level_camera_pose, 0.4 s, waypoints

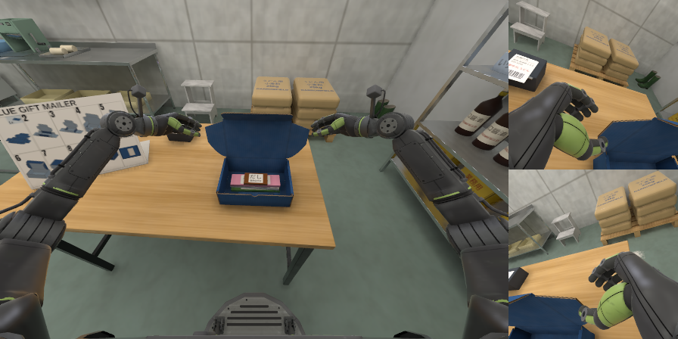R 218 337 522, -84 52 15, 24 11 97, 41, tips 15 20 125, 21 75 125, 4 75 125, -13 75 122, -27 77 109. L -205 339 525, 85 51 11, 19 -11 -98, 42, tips 15 -19 124, 21 -75 125, 4 -76 125, -12 -75 122, -27 -77 109. Base. Head 0 46. Camera 541, 0 72 70, 100 0 0
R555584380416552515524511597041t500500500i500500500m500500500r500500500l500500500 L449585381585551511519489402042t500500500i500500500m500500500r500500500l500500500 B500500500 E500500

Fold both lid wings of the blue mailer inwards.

R545584380416551517526510596016t500511500i500486500m500488500r500490500l500488500 L460585383585551509517490402018t500489500i500510500m500510501r500509500l500510500
